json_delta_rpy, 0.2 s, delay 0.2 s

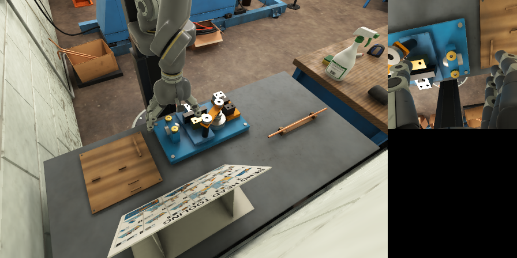R 542 -131 188, -1 -4 -100, -23 -97 4, 152, tips 0 -90 176, 30 88 179, 0 88 178, -30 88 181. Base. Camera 967 -287 729, -51 29 -81, 47 88 2

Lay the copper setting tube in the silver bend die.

{"arm": {"position": {"x": 16.9, "y": 43.9, "z": 1.9}, "rotation": {"roll": -0.3, "pitch": -0.6, "yaw": -5.5}, "grip": 0.79, "thumb": {"thumb_x": 0.0, "thumb_y": 5.5, "thumb_z": -0.7}, "index": {"index_x": 0.0, "index_y": -9.0, "index_z": -1.1}, "middle": {"middle_x": 0.0, "middle_y": -8.7, "middle_z": -0.9}, "ring": {"ring_x": 0.0, "ring_y": -10.6, "ring_z": 0.1}}}
